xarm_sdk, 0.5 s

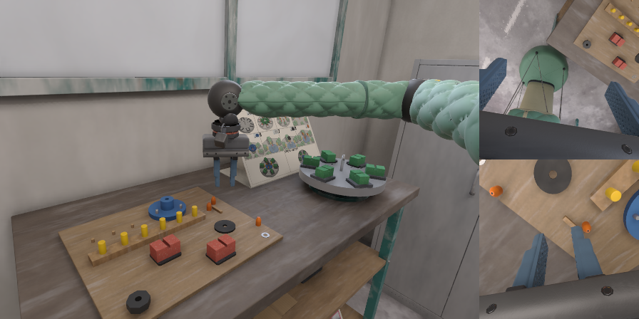R 590 -491 113, 0 0 -100, 81 59 0, 28. L 638 -24 532, 0 0 -100, 0 -100 0, 110. Camera 272 71 401, 42 -84 -33, -89 -46 4
right.set_servo_cartesian([590.2, -490.6, 112.5, 180.0, -0.1, 125.9])
right.set_gripper_position(214)
left.set_servo_cartesian([638.0, -23.9, 531.6, -179.9, 0.1, 0.0])
left.set_gripper_position(850)

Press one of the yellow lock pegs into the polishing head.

right.set_servo_cartesian([646.3, -438.6, 75.3, 179.8, -0.1, 125.9])
left.set_servo_cartesian([638.2, -24.2, 531.4, -179.9, 0.1, 0.0])
